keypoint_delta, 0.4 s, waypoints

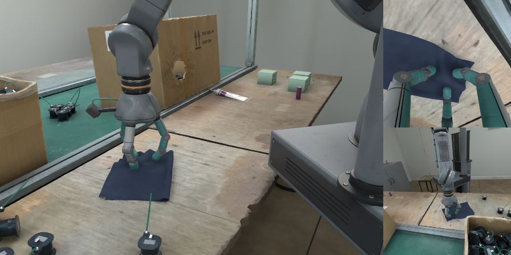R -111 339 699, 0 100 0, 24 0 97, 43, tips 0 -34 147, 18 10 145, -29 17 147. Camera 1115, 0 36 93, 100 0 0

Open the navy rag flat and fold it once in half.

R492501508514496478517503491i509505502m500500500
